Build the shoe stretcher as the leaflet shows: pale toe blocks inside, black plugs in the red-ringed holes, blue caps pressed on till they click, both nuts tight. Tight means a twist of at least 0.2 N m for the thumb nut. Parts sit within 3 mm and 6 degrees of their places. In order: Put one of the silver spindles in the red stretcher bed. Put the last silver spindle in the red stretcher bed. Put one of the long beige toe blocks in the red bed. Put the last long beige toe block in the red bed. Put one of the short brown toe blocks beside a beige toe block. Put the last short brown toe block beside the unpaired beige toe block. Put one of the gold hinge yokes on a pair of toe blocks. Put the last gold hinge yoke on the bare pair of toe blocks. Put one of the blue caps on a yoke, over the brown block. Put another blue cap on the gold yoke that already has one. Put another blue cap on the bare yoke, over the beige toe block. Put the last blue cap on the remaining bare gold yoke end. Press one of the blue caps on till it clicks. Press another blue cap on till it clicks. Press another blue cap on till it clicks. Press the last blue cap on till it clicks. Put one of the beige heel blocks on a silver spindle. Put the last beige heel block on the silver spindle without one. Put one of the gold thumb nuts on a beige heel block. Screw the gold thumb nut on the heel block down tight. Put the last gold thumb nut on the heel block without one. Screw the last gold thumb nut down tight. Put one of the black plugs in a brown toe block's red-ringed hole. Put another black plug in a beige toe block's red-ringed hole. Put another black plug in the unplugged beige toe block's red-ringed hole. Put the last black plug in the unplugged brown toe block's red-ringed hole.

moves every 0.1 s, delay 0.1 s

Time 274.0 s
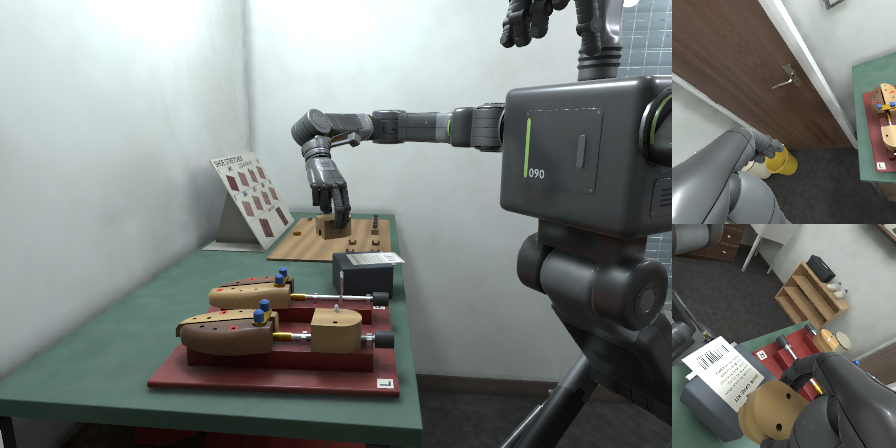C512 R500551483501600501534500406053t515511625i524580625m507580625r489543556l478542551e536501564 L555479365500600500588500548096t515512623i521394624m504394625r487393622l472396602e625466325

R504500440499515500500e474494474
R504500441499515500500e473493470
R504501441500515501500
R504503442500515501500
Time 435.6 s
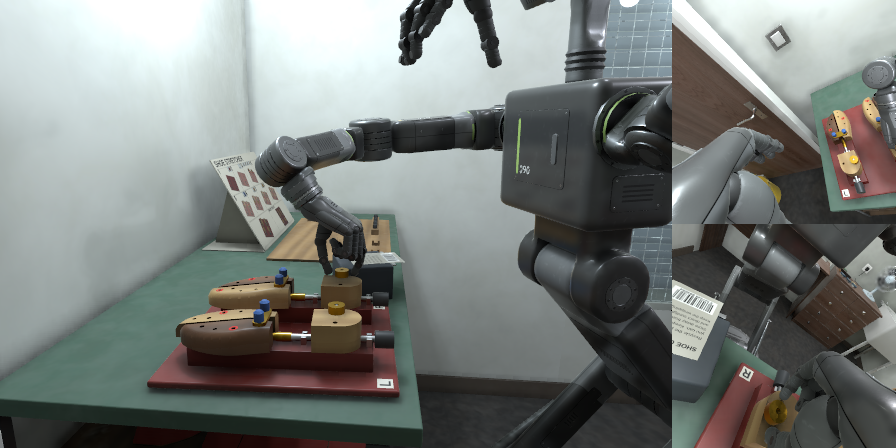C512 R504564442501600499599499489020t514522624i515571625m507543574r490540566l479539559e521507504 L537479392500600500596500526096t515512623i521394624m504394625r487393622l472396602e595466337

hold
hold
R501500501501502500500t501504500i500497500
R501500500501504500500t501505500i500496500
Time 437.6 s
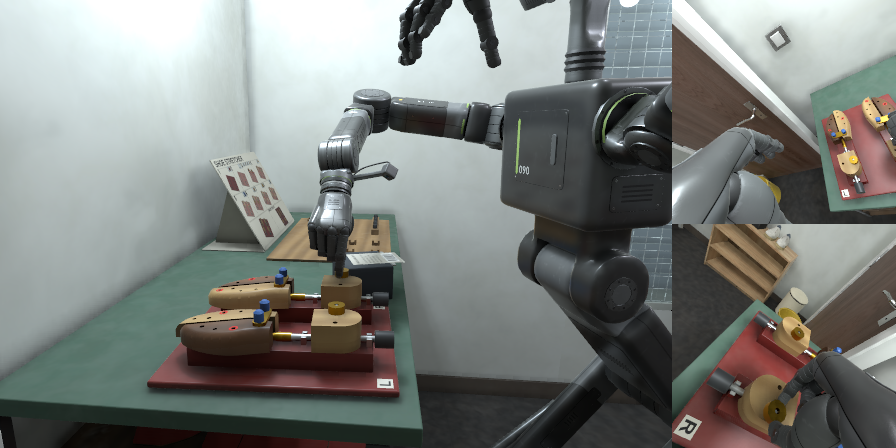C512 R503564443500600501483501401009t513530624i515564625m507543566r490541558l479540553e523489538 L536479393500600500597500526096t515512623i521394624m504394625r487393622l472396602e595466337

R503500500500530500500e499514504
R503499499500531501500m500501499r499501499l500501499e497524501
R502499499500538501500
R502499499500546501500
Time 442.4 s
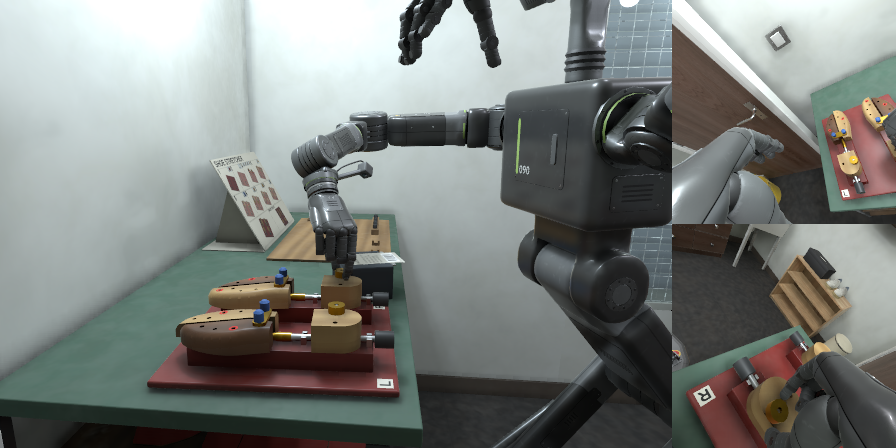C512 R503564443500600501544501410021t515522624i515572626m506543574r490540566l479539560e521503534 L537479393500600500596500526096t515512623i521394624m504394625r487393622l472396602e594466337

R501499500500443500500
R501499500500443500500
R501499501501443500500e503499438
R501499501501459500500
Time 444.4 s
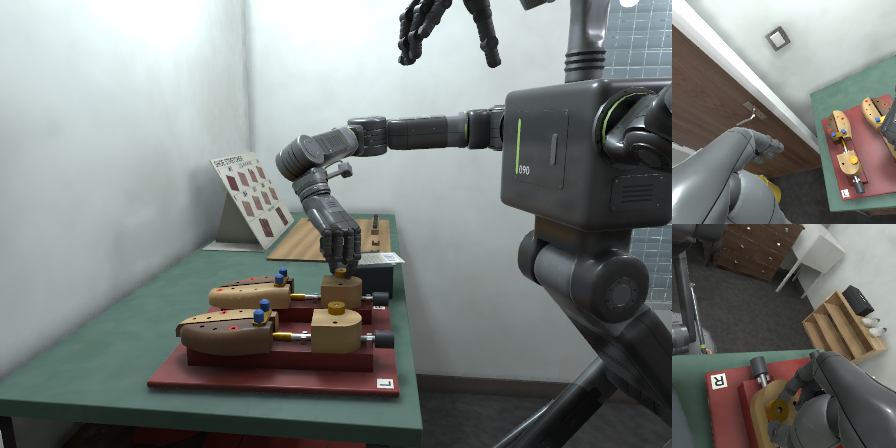C512 R503564443499600502557502418010t514530624i516566625m506543573r490540565l479539559e520506526 L537479393500600500597500526096t515512623i521394624m504394625r487393622l472396602e594466337

R501498500499548501500t503514496i502483495m500500497r500500497e506466526
R501498501498540501500m500500497r500500497l501500497
R501498501499533501500t502515495m500500497r500500497
R501499501499531500500m500500497r500500497l500500498
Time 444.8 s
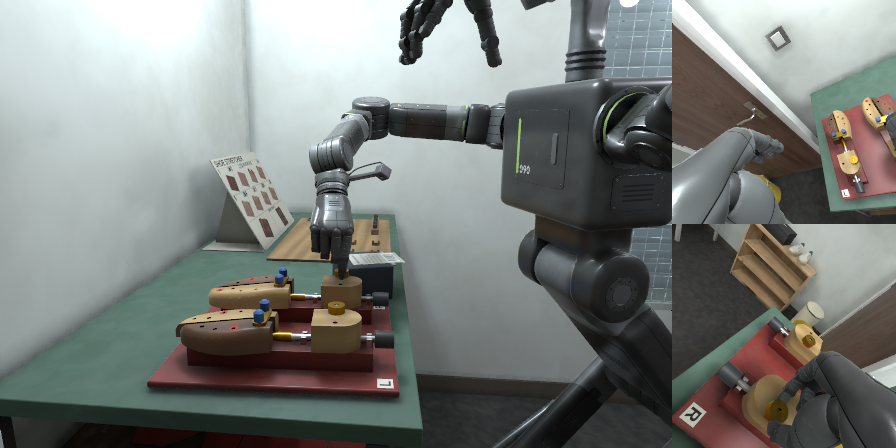C512 R503564443499600501499501400009t515530624i515565625m506544569r490540561l479539556e522495538 L537479392500600500597500526096t515512623i521394624m504394625r487393622l472396602e594466337

R501499501500530500500m500500497r500500497l500500498e503471495
R501498501500530500500e501489498 Le499501500
R501499500500530500500m500500497r500501498l500501498e499510501
R500498500499531500500e497525503
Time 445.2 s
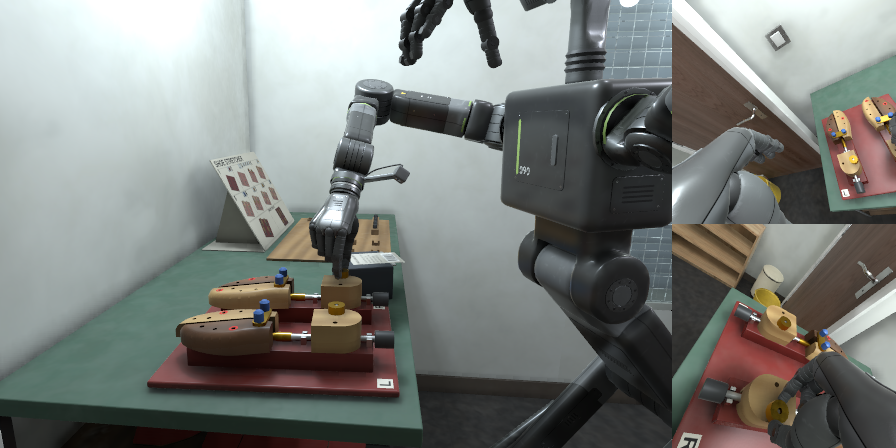C512 R503564443500600501460501408009t514530624i516565625m507544566r491540558l479540553e523485537 L537479392500600500597500526096t515512623i521394624m504394625r487393622l472396602e594466337

R500499501499536501500 Le502499500
R500498501500545501500t503516495i502486495m500501498r499501499l500501499
R500498500500553501500
R500498500500557501500
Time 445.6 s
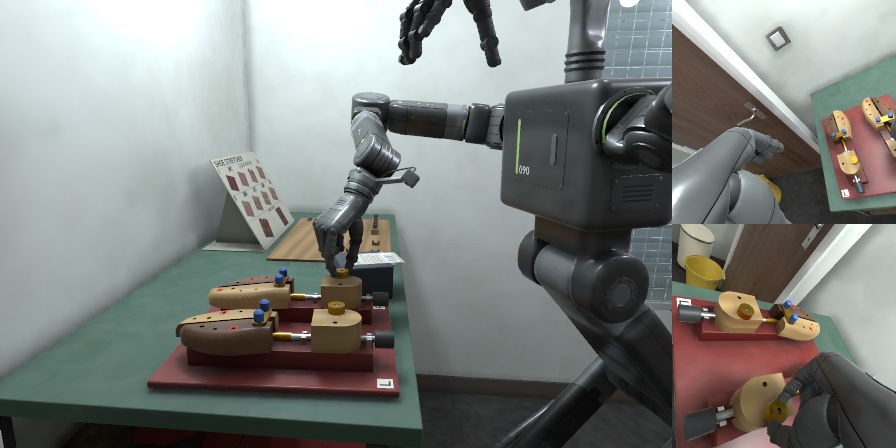C512 R503564443500600501419501441010t515530624i516564625m507544563r490541557l479541552e522493536 L537479393500600500597500526096t515512623i521394624m504394625r487393622l472396602e594466337

R500498500500559501500i502486496r500502499l500501499e493511451
R500498500500561501500e496510445
R500498500500561501500
R500498500500561500500e503510447
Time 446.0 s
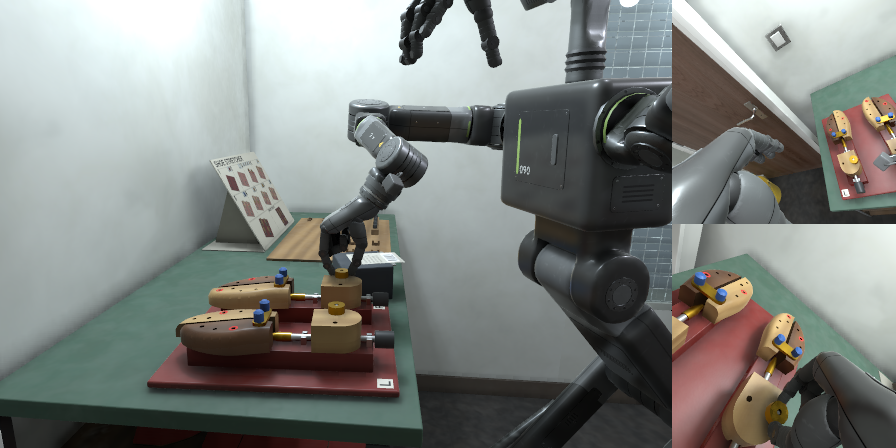C512 R503564443500600500402500518010t514529624i516564625m507545563r490543556l478542551e519497518 L537479392500600500597500526096t515512623i521394624m504394625r487393622l472396602e594466337

R500499501501561500500e506495449
R499498500501561500500t506517496e508492453
R499498500500561500500
R499498501500561500500e508513469
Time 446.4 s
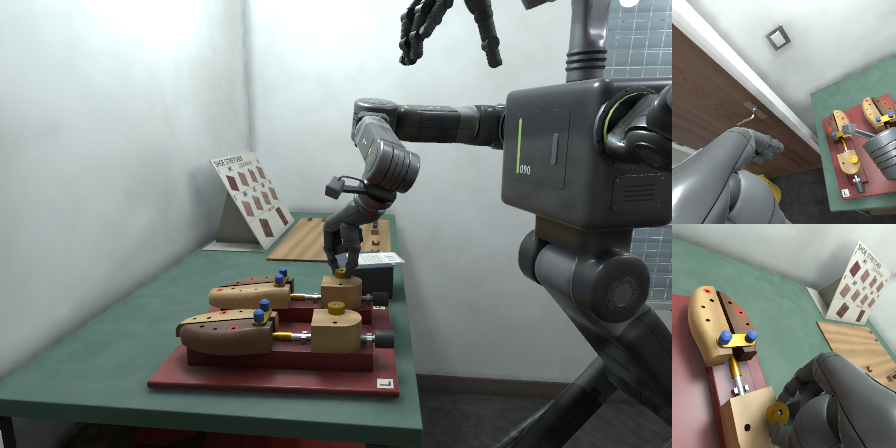C512 R503564443499600500445499584010t513529624i516564625m507545563r490543556l478542551e521498499 L537479392500600500596500526096t515512623i521394624m504394625r487393622l472396602e594466337

R500498501500551500500e507507475
R499498501500529500500
hold
hold
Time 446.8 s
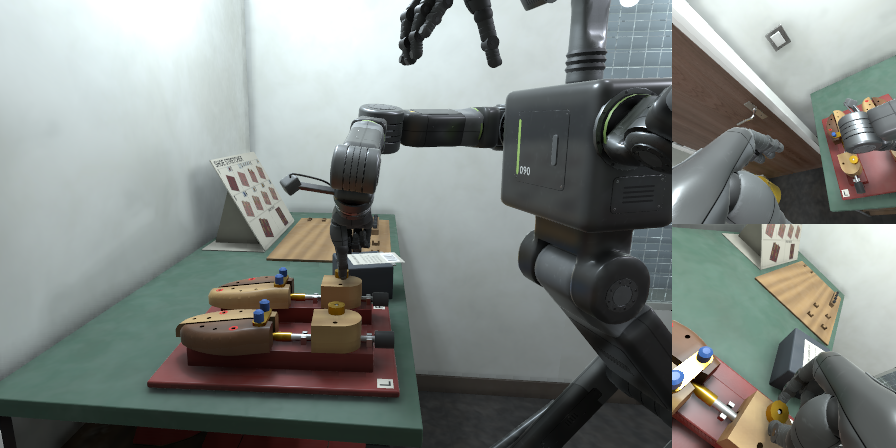C512 R504564443499600501498499600010t514530624i515565625m507545563r490543556l478542551e524501490 L537479392500600500596500526096t515512623i521394624m504394625r487393622l472396602e594466337

R501499501500500500500
hold
R500499501
hold
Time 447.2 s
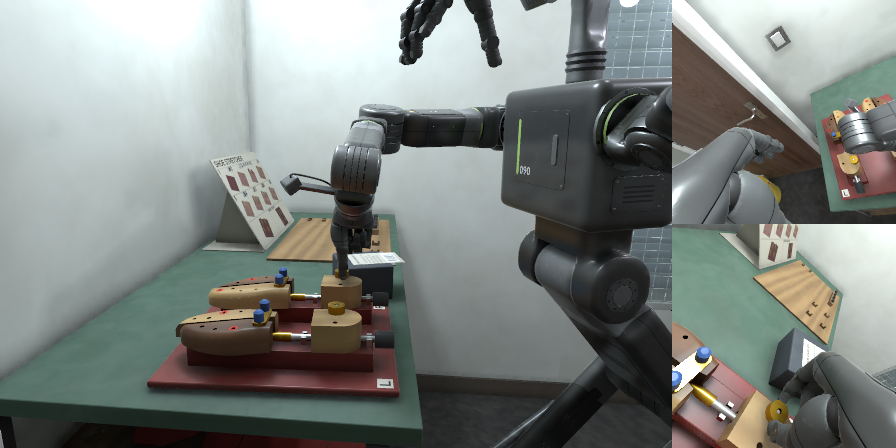C512 R504564443499600501498499600010t515530624i515565625m507545563r490543556l478542551e524501490 L537479392500600500597500526096t515512623i521394624m504394625r487393622l472396602e594466337

R501499501500500500500
hold
hold
hold
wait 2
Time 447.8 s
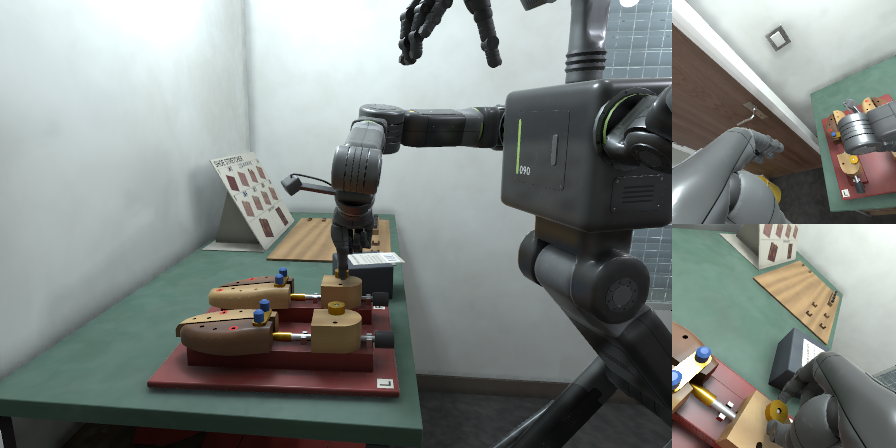C512 R504564443499600501498499600010t516530624i515565625m507545563r490543556l478542551e524501490 L537479392500600500597500526096t515512623i521394624m504394625r487393622l472396602e594466337

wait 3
R499498501t502510497i501491497
R498498502499500499500t500502500i500498500
Rt500499500i500501500
R499499502499497500500t501498500i501501500
R500500501500479500500t501498500i500502500
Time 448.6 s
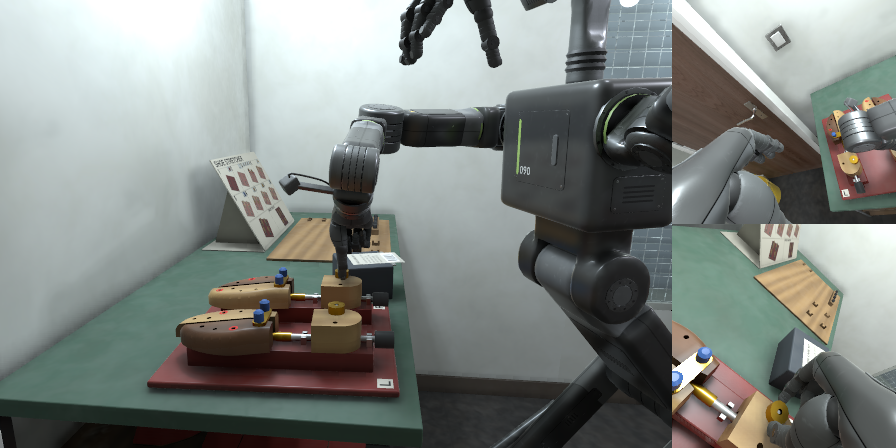C512 R503564443500600501498499600012t514528625i515566626m507545563r490543556l478542551e524501490 L537479392500600500596500526096t515512623i521394624m504394625r487393622l472396602e594466337

R501500501500458499500t501498500i500503500e495502518
R501499501500446499500t500495500i500505500m500499503r500499502l500499502
R501499501500444500500i500503500m500499507r500499504l500499503
R501499502500444501500i500502500m500498507r500497505l501498506
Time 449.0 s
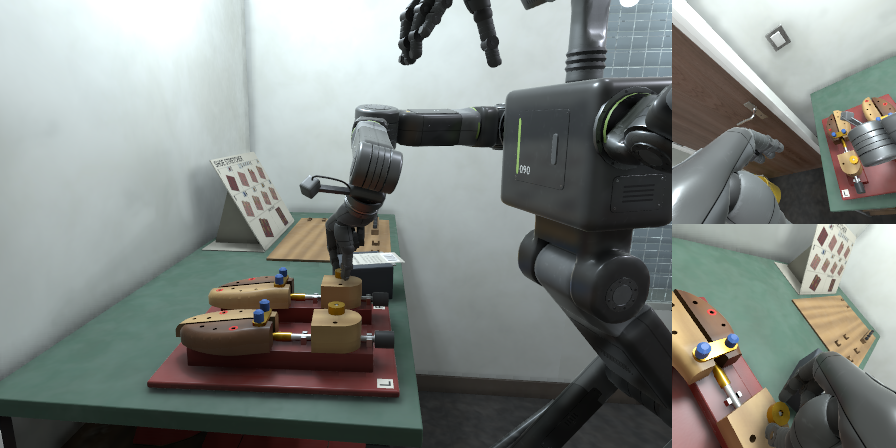C512 R503564443500600500454500589016t515525625i515569625m507544563r490543556l478542551e522501496 L537479392500600500597500526096t515512623i521394624m504394625r487393622l472396602e594465337

R501499501500443500500m500500506r500499506l500499503
R501499501500444499500m500500505
R501499501500444499500r500500504l500500502e499486544
R501498501500444500500
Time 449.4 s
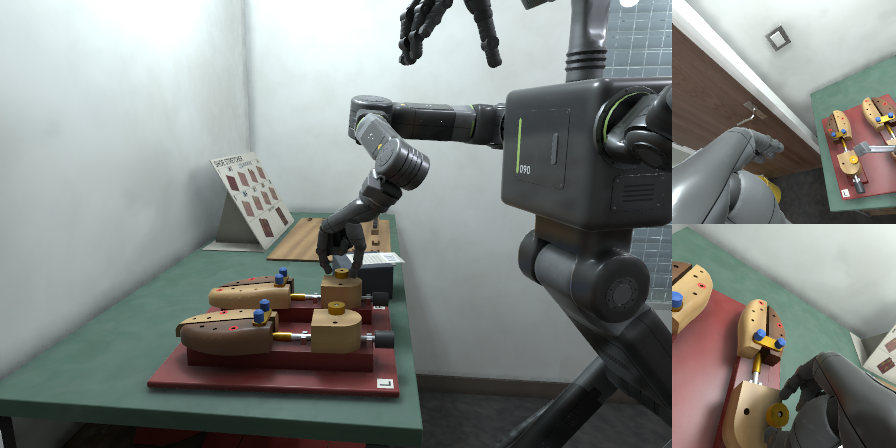C512 R503564443500600501405500531020t515522625i515571625m507543572r490541563l478540556e520495511 L537479392500600500597500526096t515512623i521394624m504394625r487393622l472396602e594466337

R501499502500444500500r500500502
R501499502500445499500m500501501l500500501e506495547
R501499502499445499500l500500501
R500498501499451499500e507492528
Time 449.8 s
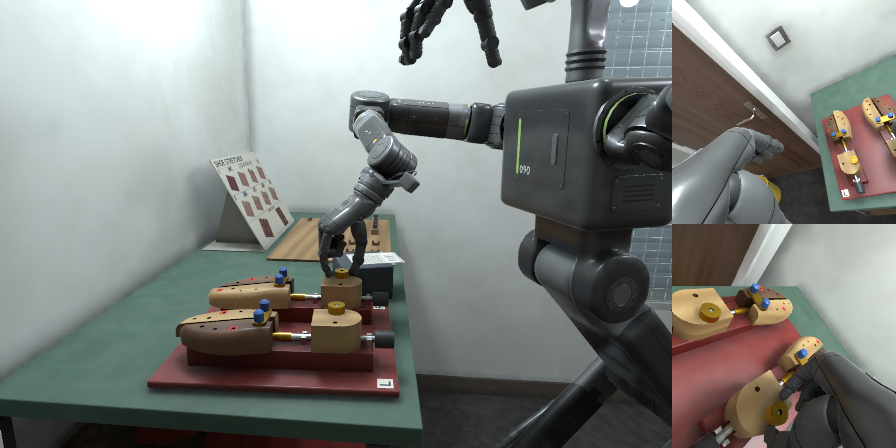C512 R504564443500600502410501456020t515522625i515571626m507543574r490540566l478540558e521492529 L537479392500600500597500526096t515512623i521394624m504394625r487393622l472396602e594466337

R499499501499457499500
R499499500499462499500l501499501
R499498501499466499500
R499498501499468500500
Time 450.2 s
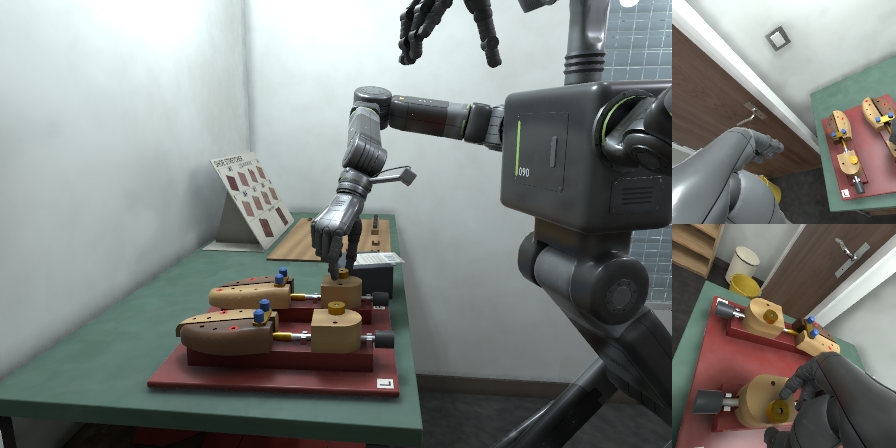C512 R504564443500600501452501412020t515522625i515571626m507544574r490541566l478540559e523489538 L537479393500600500597500526096t515512623i521394624m504394625r487393622l472396602e594466337

R499499501499469500500
R500499501500467500500
R501499501500463499500
R501499500500459499500
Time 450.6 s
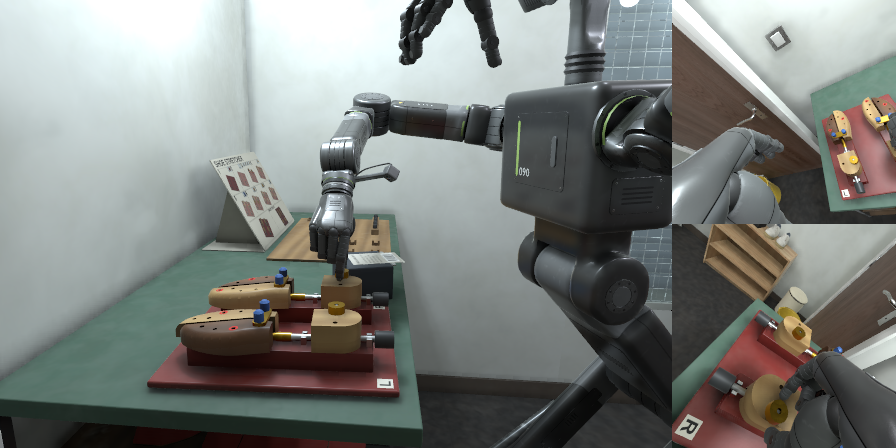C512 R503564443499600501494501400020t515522625i515571626m507544574r490541566l479539559e523494539 L537479393500600500597500526096t515512623i521394624m504394625r487393622l472396602e594466337

R501500500500454500500
R501499500500448500500e494520463
R501499500500444500500
R501499500500444499500e496506444
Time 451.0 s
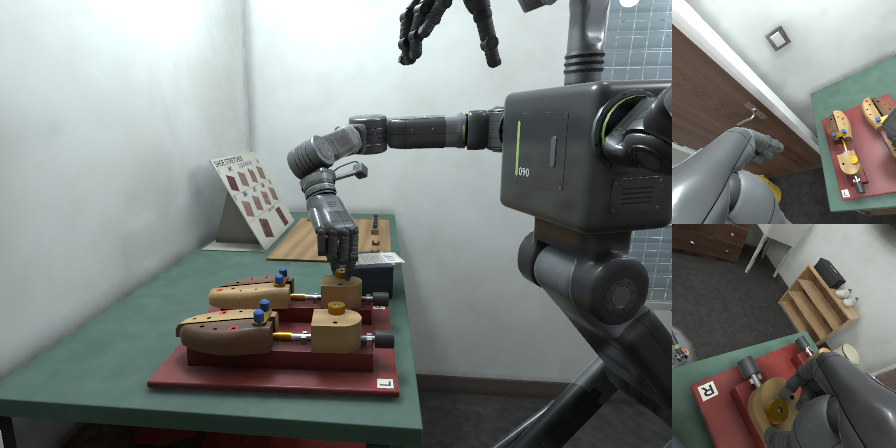C512 R503564443499600501553501415020t515522625i515571626m507544574r490541566l479539559e521506530 L537479393500600500597500526096t515512623i521394624m504394625r487393622l472396602e594466337

R501500501500443500500
R500498501500444500500
R501498501501459500500e504496454
R501499501501479500500
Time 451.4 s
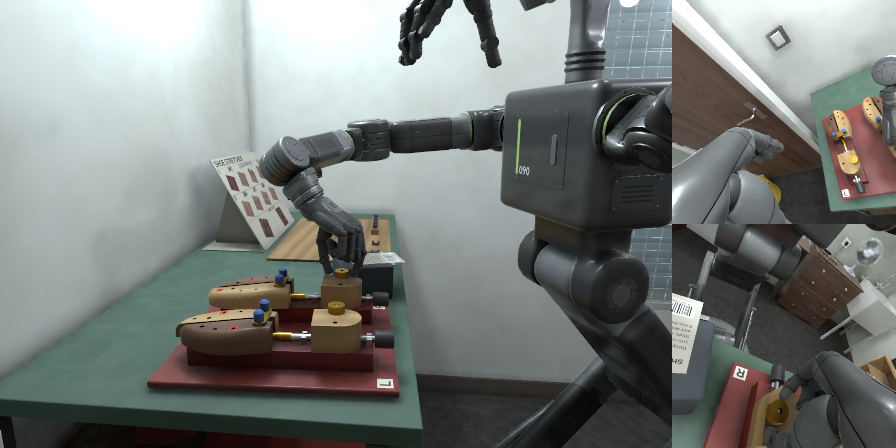C512 R503564443500600499597500475020t515522625i515571626m507544574r490541566l479539559e520508509 L537479392500600500596500526096t515512623i521394624m504394625r487393622l472396602e594466337

hold
hold
hold
hold
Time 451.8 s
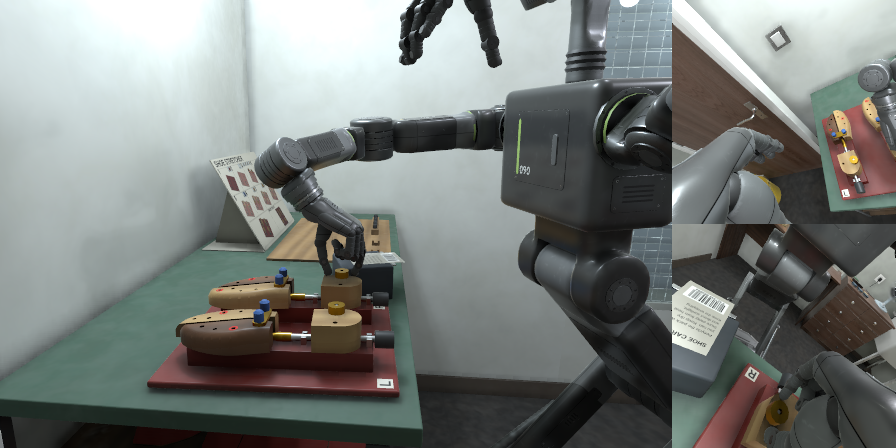C512 R503564443501600500600499493020t515522625i515571626m507544574r490541566l479539559e521507503 L537479393500600500597500526096t515512623i521394624m504394625r487393622l472396602e594466337

R501499500500502501500t500502500i500499500
R501499501500504501500t500506500i500495500
R500498502500505501500
R500498502500505500500t500505500i500495500
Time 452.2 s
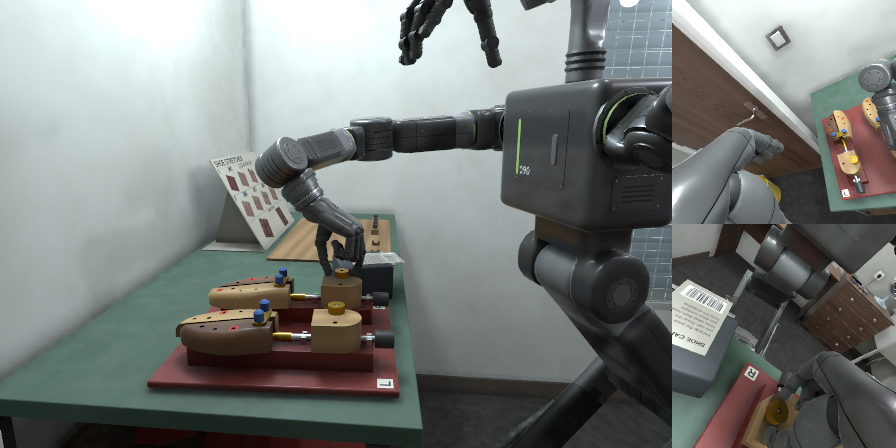C512 R503564443500600500600500491018t515524625i515570626m507544574r490541566l479539559e521507504 L537479392500600500596500526096t515512623i521394624m504394625r487393622l472396602e594466337

R501499501500505500500t500505500i500495500
R501500501500509500500t500505500i500499500
R501500501500526500500t500502499i500496499
R500500501500545501500t501508497i501490497m500500498r500500499l500500499e498500548
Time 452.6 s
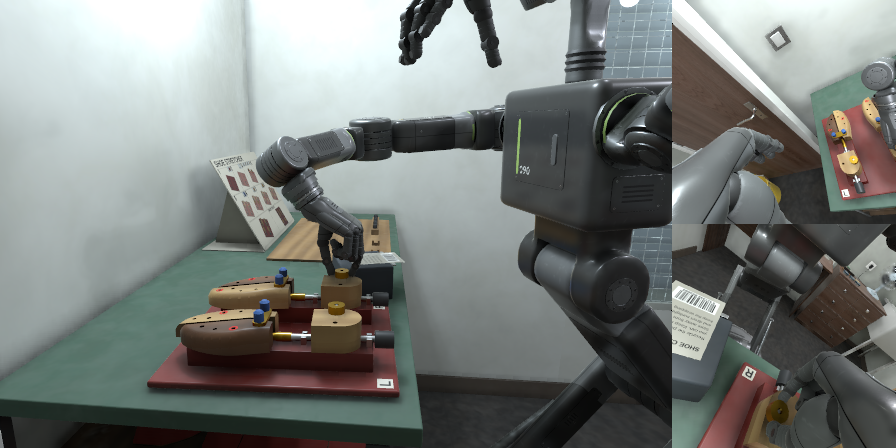C512 R503564443500600501598501483011t515529625i515567626m507544574r490541566l479539559e520507506 L537479392500600500597500526096t515512623i521394624m504394625r487393622l472396602e594466337

R501499502500557501500t502514495i502484495m500500497r500500497l500500497
R501498502499561501500t502516495i502483495m500500497l501500497e503492560
R501498502498558500500m500500497r500500497
R501498501498555500500m500500497r500500497l501501498e507474541
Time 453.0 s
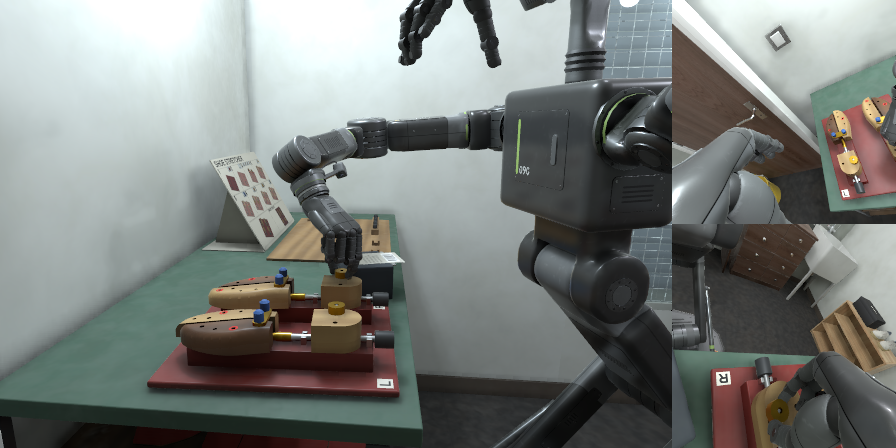C512 R503565443499600502565502424009t515530624i515565625m507544572r490540564l479539557e520506526 L537479393500600500597500526096t515512623i521394624m504394625r487393622l472396602e594466337

R501498501499548500500m500500497l500500498
R501498501499540501500m500500497r500500497l500500498
R500498501499535501500m500500497r500500497l500500498e504466505
R500498501499532501500
